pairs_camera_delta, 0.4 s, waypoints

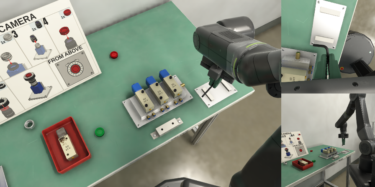R 243 -35 763, 5 51 86, 73 57 -38, 4. Base. Camera 1594, -1 -47 -88

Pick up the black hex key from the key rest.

position x=-80 y=+17 z=-27 rotation rx=-13.3 ry=+10.1 rz=-20.3 grip=-4 | base forward=+0 left=+0 turn_left=+0.0
